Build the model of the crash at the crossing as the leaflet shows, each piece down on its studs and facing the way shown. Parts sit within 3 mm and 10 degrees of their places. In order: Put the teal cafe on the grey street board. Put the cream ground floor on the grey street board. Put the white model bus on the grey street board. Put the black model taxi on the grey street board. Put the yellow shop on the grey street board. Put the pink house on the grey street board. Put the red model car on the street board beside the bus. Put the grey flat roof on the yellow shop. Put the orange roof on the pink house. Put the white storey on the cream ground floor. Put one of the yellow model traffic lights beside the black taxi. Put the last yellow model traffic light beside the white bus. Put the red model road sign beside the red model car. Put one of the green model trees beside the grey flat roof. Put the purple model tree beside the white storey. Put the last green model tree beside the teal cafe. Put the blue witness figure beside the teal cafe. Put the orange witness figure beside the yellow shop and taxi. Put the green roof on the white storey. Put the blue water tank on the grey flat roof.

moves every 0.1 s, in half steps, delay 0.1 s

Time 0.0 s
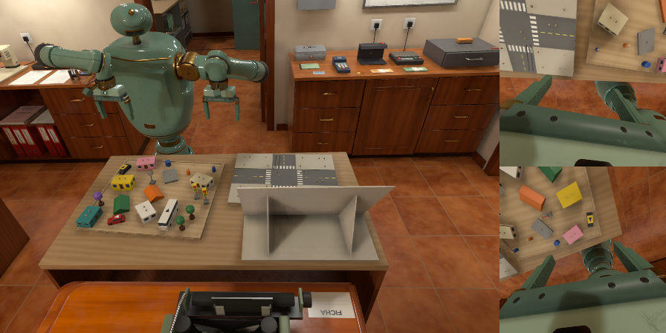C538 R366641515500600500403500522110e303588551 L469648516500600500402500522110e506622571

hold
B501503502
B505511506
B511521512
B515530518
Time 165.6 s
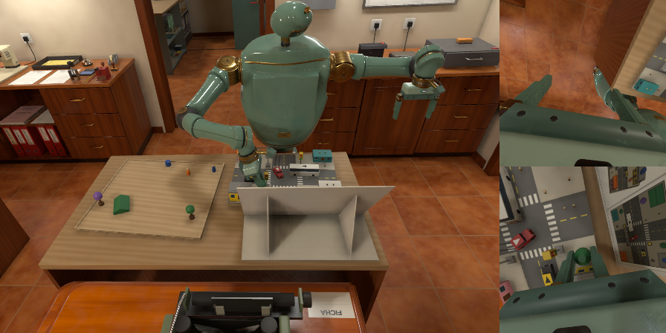C538 R504687458531595497491500400029e436642510 L647648503500600500400500502110e673622564

hold
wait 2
R501508502
R501516502
R501516502
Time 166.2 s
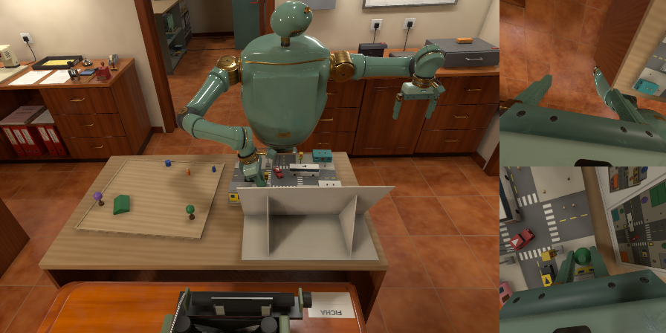C538 R504689458531595497491500400029e436643510 L647648503500600500400500502110e673622564

R500510500
R500506500
R500508500
R500510500
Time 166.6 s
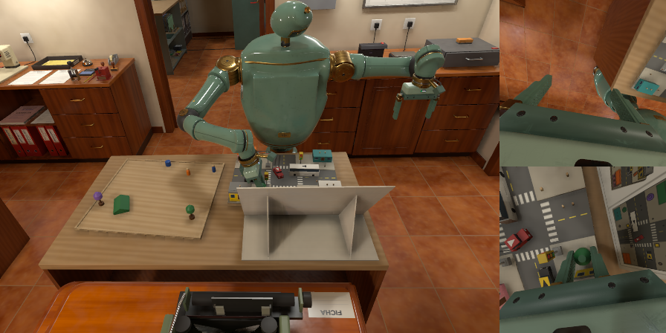C538 R504691458531595497491500400029e436644511 L647648503500600500400500502110e673622564

R500512500
R500508500
hold
hold
R500500500
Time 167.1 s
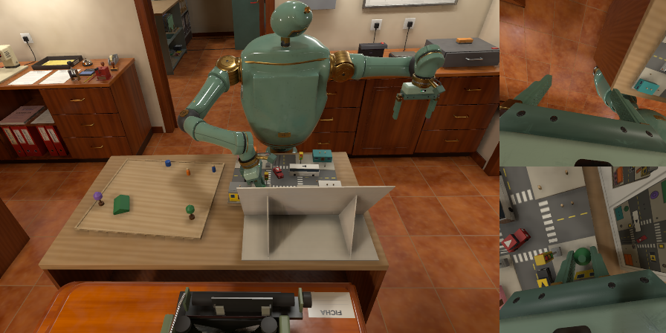C538 R504693458531595498491500400029e437645511 L647648503500600500400500502110e673622564

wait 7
R500500500500500500514
hold
hold
R499498502
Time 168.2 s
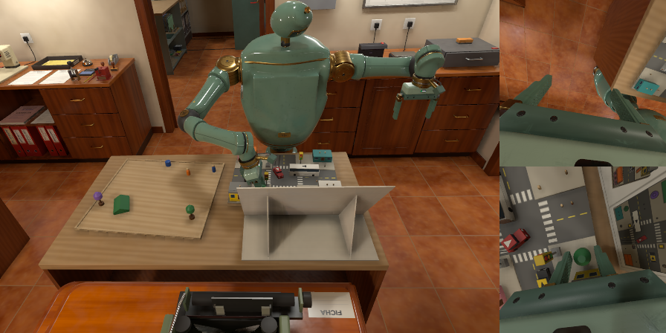C538 R504693458531595498491500400043e437645511 L647648503500600500400500502110e673622564

R499494502
R499484502
R498468501
R496450501
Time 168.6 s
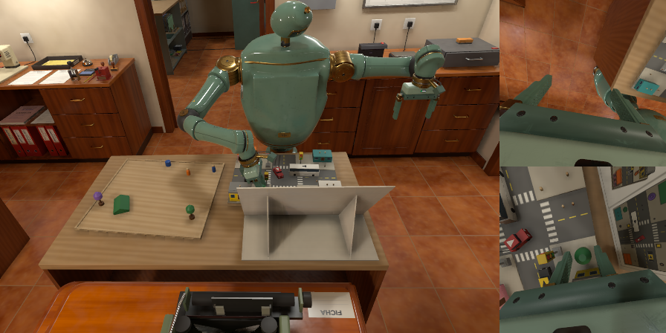C538 R504691459531595498491500400043e437644511 L647648503500600500400500502110e673622564

R491442502498494499500
R470456503499476498500
R445476504501458498500
R424490507503444497500
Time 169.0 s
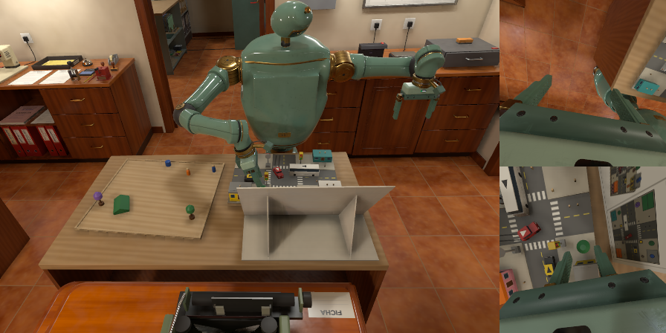C538 R500681459532595500502499400043e434639510 L648648503500600500400500502110e673622564

R411498508503436497500
R407500509502434494500
R405498508502434494500
R405498508503432497500
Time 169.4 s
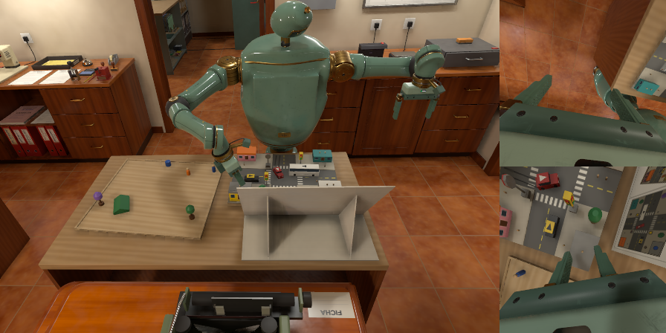C538 R481680461532593516547500412043e428632513 L647648503500600500400500502110e673622564

R405500508504430499500
R405500508504432499500
R403500508504432499500
R403500506504432499500
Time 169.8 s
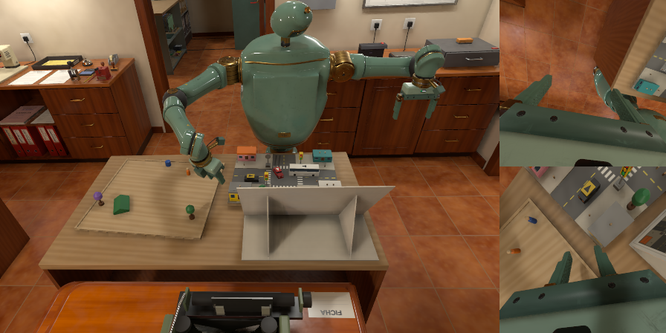C538 R460680463522592532584500445043e426625513 L647648503500600500400500502110e673622564

R403498506504432499500
R400498505506432502500
R398500504506432502500
R400500503505430503500
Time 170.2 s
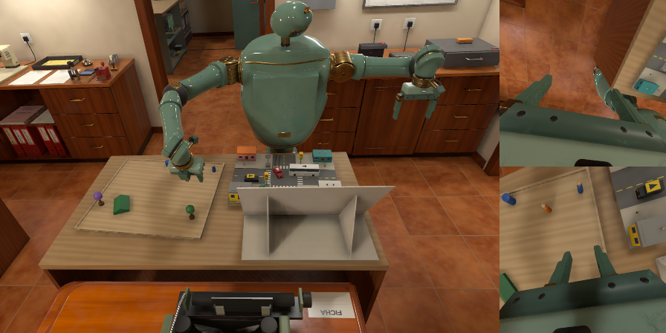C538 R439680464504590542600499491043e428618512 L647648503500600500400500502110e673622564

R401500501505430503500
R399498501503430503500
R399500501503432503500
R399500499505432505500
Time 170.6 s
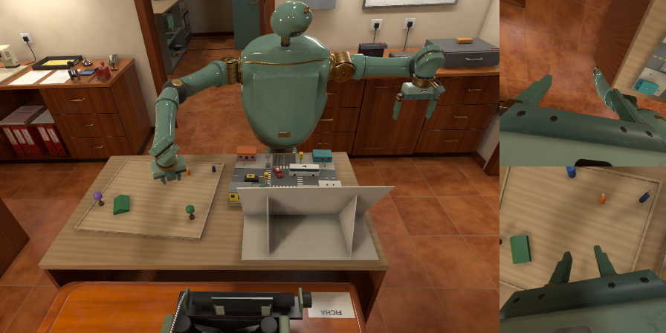C538 R418680465482589542591499541043e428615512 L647648503500600500400500502110e673622564

R400498497504432507500
R400498495502432507500
R400498495503430505500
R402498495501432504500
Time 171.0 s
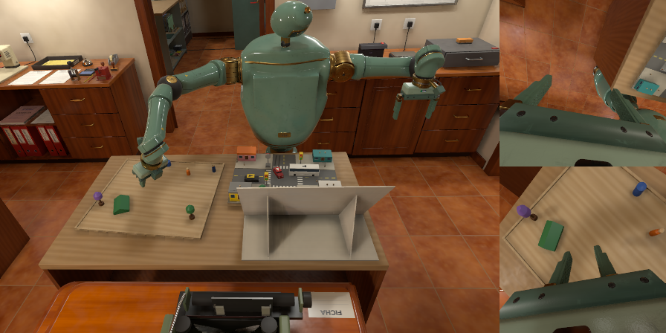C538 R396680464461587530561500580043e423613516 L647648503500600500400500502110e673622564

R404498494500432506500
R405498492500432506500
R405498492500432506500
R405500492498432506500
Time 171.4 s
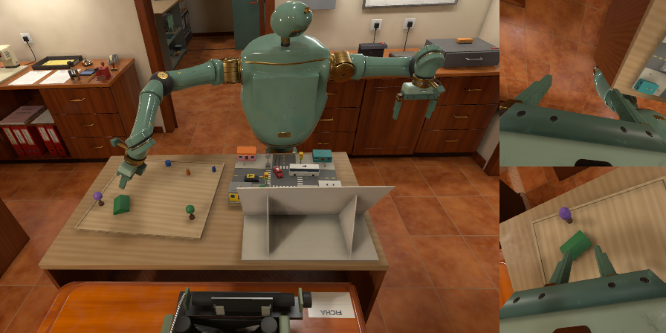C538 R376679463448585509515499599043e413612526 L647648503500600500400500502110e673622564

R407500492497432505500
R409502491497432505500
R418506491496436507500
R436512494497450505500
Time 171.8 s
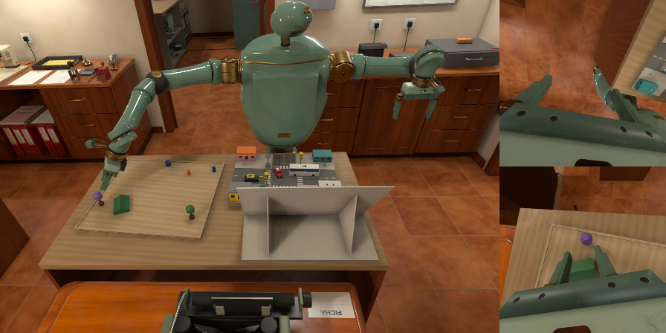C538 R356680462448583482466499594043e405615538 L647648503500600500400500502110e673622564

R456514495497466503500
R478510496498482501500
hold
R500500500
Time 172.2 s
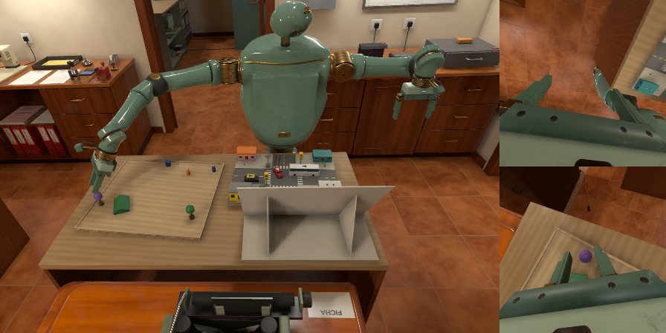C538 R348683461451582470447500585043e403619542 L647648503500600500400500502110e673622564

hold
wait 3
R498506499
R498516501
R498528501
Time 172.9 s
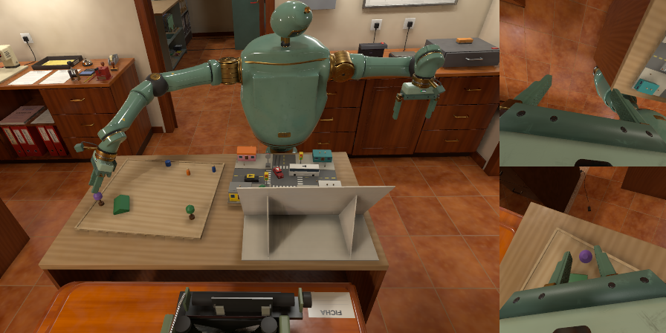C538 R348683461451582470447500585043e403619541 L647648503500600500400500502110e673622564

R498536499
R500538500
R500532500
R499522502
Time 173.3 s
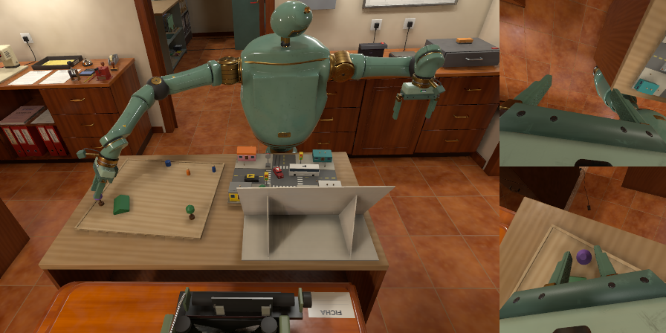C538 R347690461451582470447500585043e404622539 L647648503500600500400500502110e673622564

R501514502
hold
R500500500
hold
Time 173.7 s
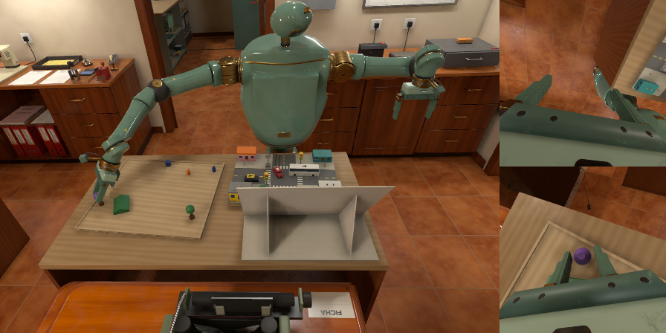C538 R347694461451582470447500585043e405624539 L647648503500600500400500502110e673622564

R500500500500500500477
hold
hold
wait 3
R499488502
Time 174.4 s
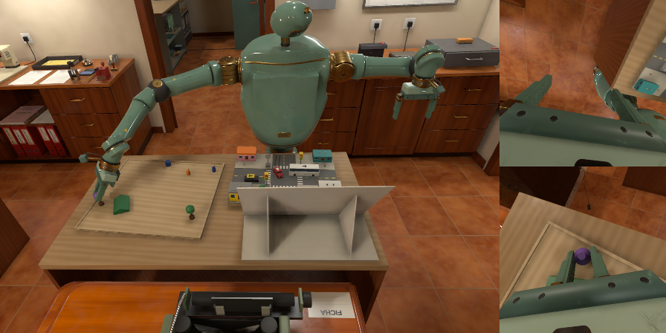C538 R347694461451582470447500585028e405624538 L647648503500600500400500502110e673622564

R499476502
R500458500
R500448500
R500454500
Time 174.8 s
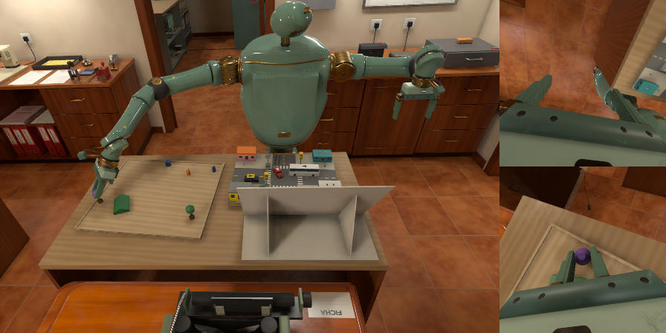C538 R347689461451582470447500585028e404622540 L647648503500600500400500502110e673622564

R499470502
hold
R500496500
hold
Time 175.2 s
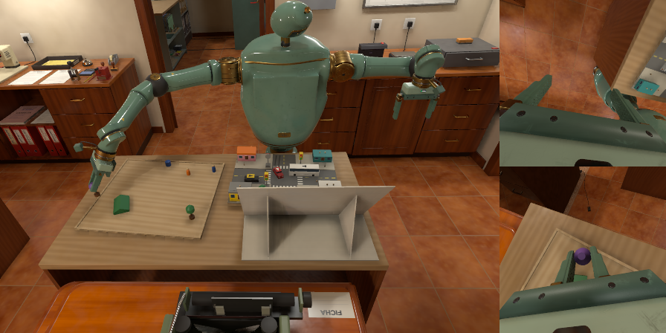C538 R347683462451582470447500585028e403619542 L647648503500600500400500502110e673622564

hold
B500501500
B500508500
B500521499
